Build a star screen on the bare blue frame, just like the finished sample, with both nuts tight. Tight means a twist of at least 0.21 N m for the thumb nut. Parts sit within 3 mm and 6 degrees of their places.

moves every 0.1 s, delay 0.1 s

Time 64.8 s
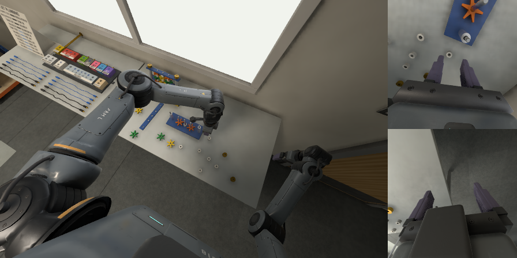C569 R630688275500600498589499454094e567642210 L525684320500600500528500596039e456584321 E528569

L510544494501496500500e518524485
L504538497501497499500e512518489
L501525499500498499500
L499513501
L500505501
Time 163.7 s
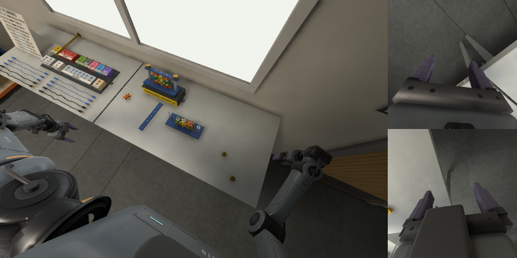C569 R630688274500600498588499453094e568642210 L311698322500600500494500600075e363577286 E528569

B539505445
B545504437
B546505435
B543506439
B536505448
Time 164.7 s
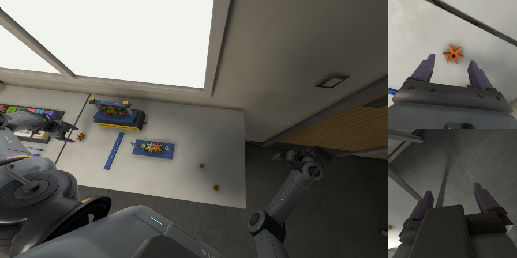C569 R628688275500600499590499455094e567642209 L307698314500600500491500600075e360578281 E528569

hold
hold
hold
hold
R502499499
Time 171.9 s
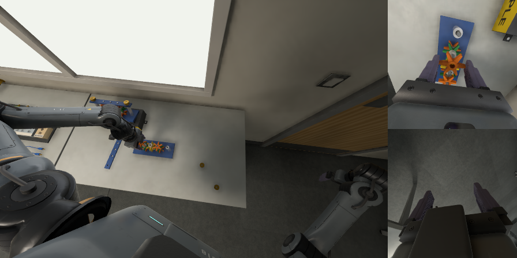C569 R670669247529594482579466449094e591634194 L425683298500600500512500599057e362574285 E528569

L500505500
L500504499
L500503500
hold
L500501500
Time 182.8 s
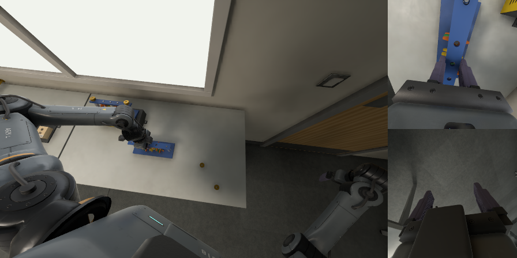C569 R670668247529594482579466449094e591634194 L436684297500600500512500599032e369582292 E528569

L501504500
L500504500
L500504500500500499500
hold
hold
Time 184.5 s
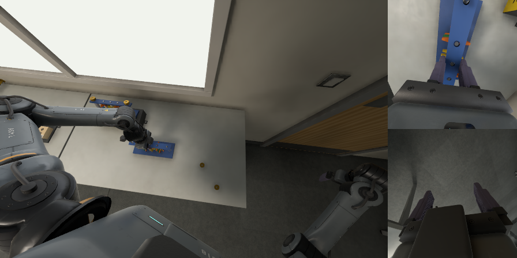C569 R670668247529594482579466449094e591634194 L436686297500600500512500599032e370583293 E528569

hold
hold
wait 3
L499501500
hold
hold
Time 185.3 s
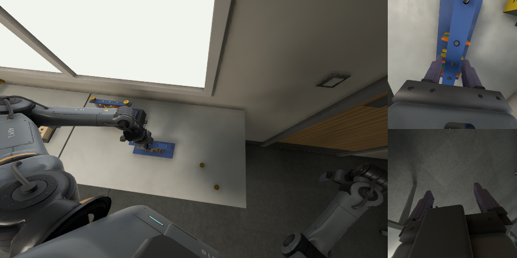C569 R670668247529594482579466449094e591634194 L436687297500600500512500599045e370583293 E528569

hold
L501493499500500500506
L504486498
L512478496
L523474492
L535480489500500500506
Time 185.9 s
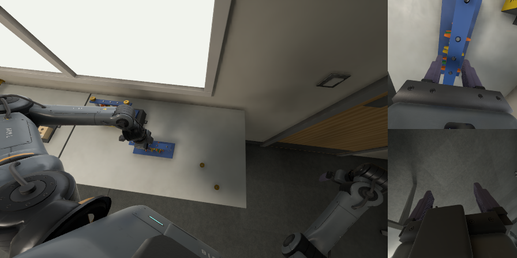C569 R670668247529594482579466449094e591634194 L438681296501600500512500599045e370582293 E528569

L543490486500500500496e542517531
L548497484e555511538
L549501484e563505538
L547505484500500501507e567502533
L546508483e569497527
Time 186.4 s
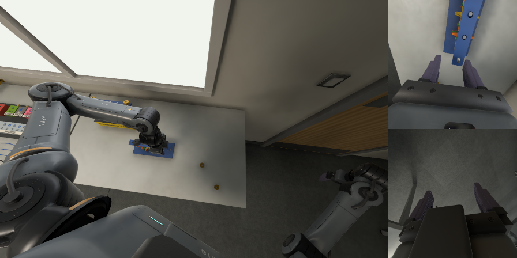C569 R670668247529594482579466449094e591634194 L461675289501600501512499599051e394588310 E528569

L547510484e571492521
L547511485e571488515
L546512485e568488508
L545514485e560498500
L543517485e550510493
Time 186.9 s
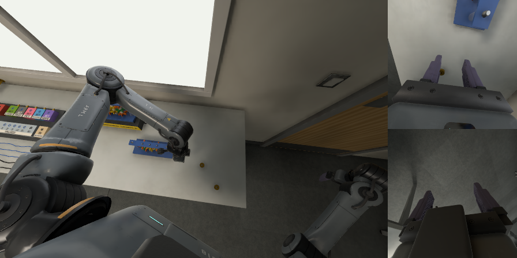C569 R670668247529594482579466449094e591634194 L487681281500600501512499599048e433584321 E528569

L542520485e545517488
L540525486e540521485
L536530488e534522484
L525531491e521523485
L515528495e509523487
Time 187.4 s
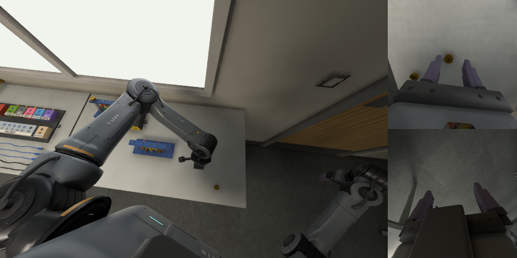C569 R670668247529594482579466449094e591634194 L510694273500600500512500599048e458593315 E528569

L506521498
L502512499
L500505500
hold
hold
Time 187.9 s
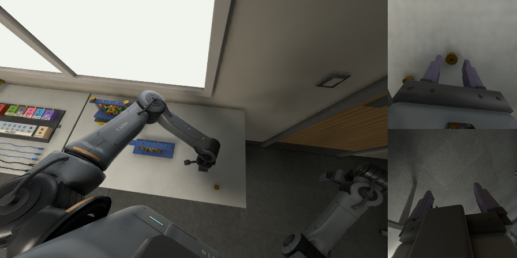C569 R670668247529594482579466449094e591634194 L514704272500600500512500599048e461600310 E528569

L499507499
L500513498500500500487
L500515498
L500513499
L500508500
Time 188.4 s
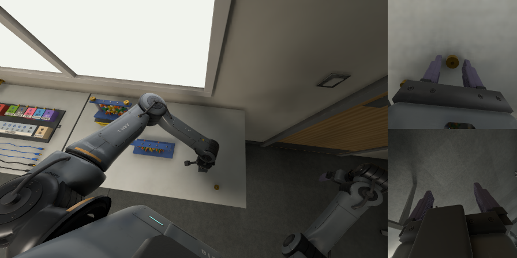C569 R670668247529594482579466449094e591634194 L514709271500600500512500599048e461604308 E528569

L500502500
hold
L500500500500500499491
L500500500
hold
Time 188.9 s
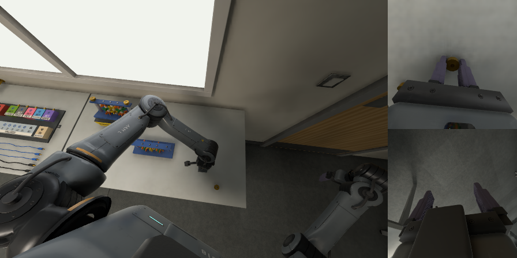C569 R670668247529594482579466449094e591634194 L514710271501600500512499599028e460604308 E528569

hold
L499493500
L496484502500500501500
L488475506
L479468510e480479517
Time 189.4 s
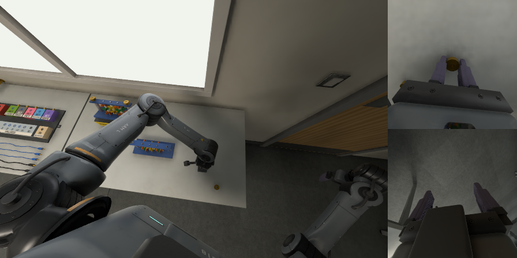C569 R670668247529594482579466449094e591634194 L513707271500600500512500599028e460602310 E528569

L468466514e469475520
L461468517e461475519
L459472518e456476516
L459475518e454478512
L457476519e448477509
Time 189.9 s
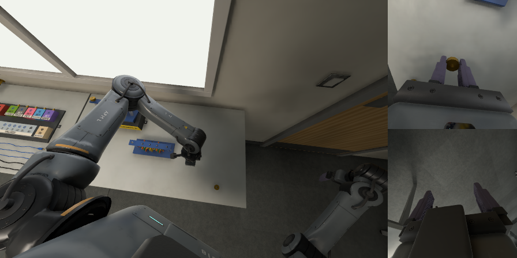C569 R670668247529594482579466449094e591634194 L496689279500600501512499599028e442590319 E528569

L456477521e444476505
L455479521e444479498
L456483520e442482493
L460490517e448486489
L467496514e457491488
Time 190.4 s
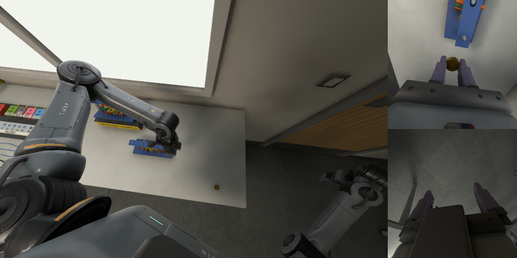C569 R670668247529594482579466449094e591634194 L471677290500600501512499599028e411578319 E528569

L480502508e474496492
L491506503
L498505501
L500502501
hold
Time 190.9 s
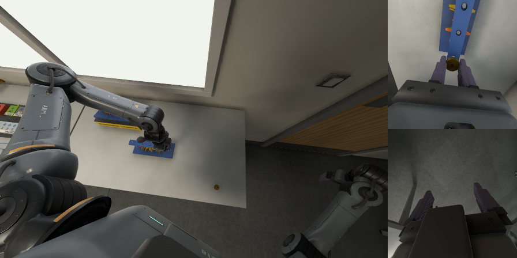C569 R670668247529594482579466449094e591634194 L461678294500600500512500599028e399576315 E528569

hold
hold
L501501500
L502502501
L502503501
L501504500
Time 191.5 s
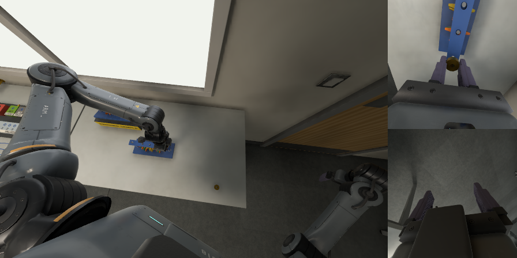C569 R670668247529594482579466449094e591634194 L462679294500600500512500599028e399577315 E528569

L500504500
L499504500
L499505500
L499507500
L501498500
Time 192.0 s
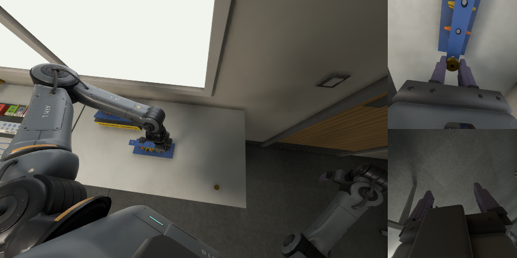C569 R670668247529594482579466449094e591634194 L462681294500600500512500599029e400577315 E528569

hold
hold
hold
hold
hold
L499501500
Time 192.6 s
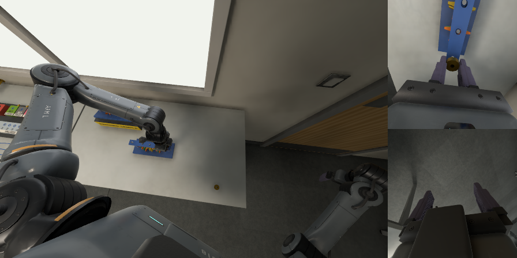C569 R670668247529594482579466449094e591634194 L462680294500600500512500599028e400577315 E528569

L498503500500500499500
L498504500
L499504500
L500504500
L500504500
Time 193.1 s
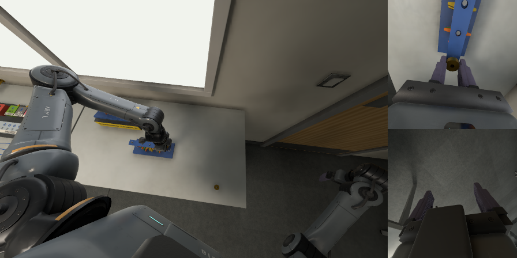C569 R670668247529594482579466449094e591634194 L461682294501600500512499599028e398578315 E528569

L500503500
hold
hold
L500501500500514500494
L500500500500529500500
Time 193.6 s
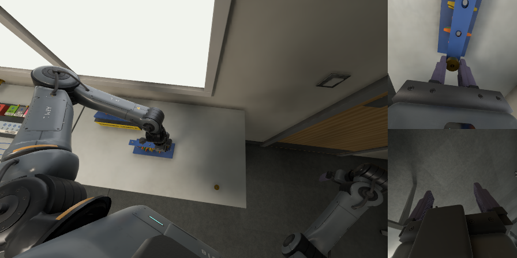C569 R670668247529594482579466449094e591634194 L461683294501600500515500599028e399579315 E528569

L500500500500540500500e504495502
L500500500500548500500
L500501500500551500500
L500501501501552500500
L500501501501552500500e504494503
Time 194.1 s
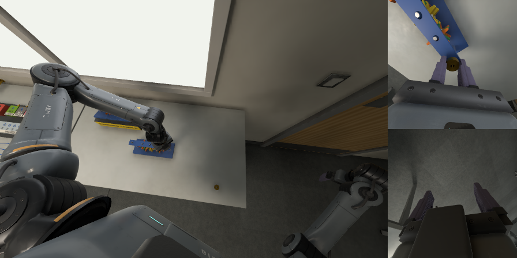C569 R670668247529594482579466449094e591634194 L461683294501600500584500555028e400577316 E528569

L500501501501552500500
L500501501501552500500
L501500501501552500500e504494503
L501500501500552500500e503498501
L501500501500552500500
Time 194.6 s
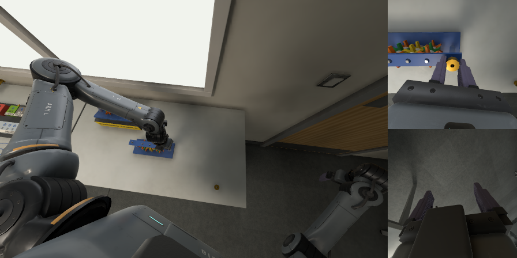C569 R670668247529594482579466449094e591634194 L461683294500600499591500460028e402574317 E528569

L501500501501552499500
L501500501500552499500
L501500501500552500500
L501500501500552500500e495507498
L500500500500552499500
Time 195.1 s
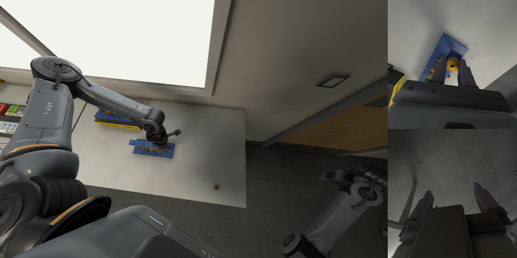C569 R670669247529594482579466449094e591634194 L461683294500600499516499401028e403573317 E528569

L500500500500552499500
L500500500500552500500e504495502
L500501500500552500500e500501500
L500500500500552500500
L500501500500551500514
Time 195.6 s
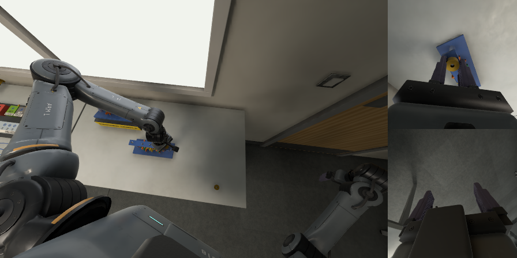C569 R670669247529594482579466449094e591634194 L461683295500600500426500432028e402575317 E528569

L500501500500544500512
L500501500500533500500
L500501500500512500500
L499500500500489500500
L499500500500468500500
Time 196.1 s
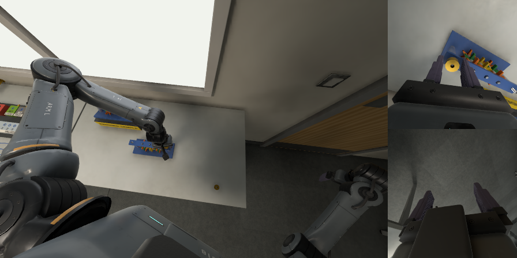C569 R670668247529594482579466449094e591634194 L461683295500600500402500479040e402574317 E528569

L500500500500454500500
L500500500500448500500e498504498
L500500500500446500500
L500500500500446500500
L500500500500447500500e496505498
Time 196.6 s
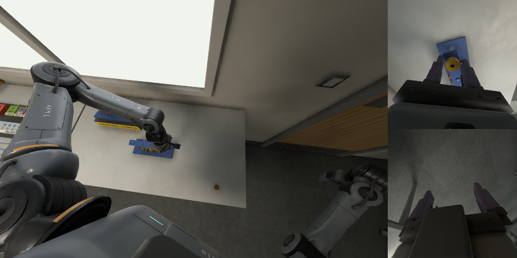C569 R670668247529594482579466449094e591634194 L461683295500600499456499410040e400576316 E528569

L500500500500447500500
L500500500500447500500
L500500500500447500500e498502499
L499500500500446500500
L500500500500447500500
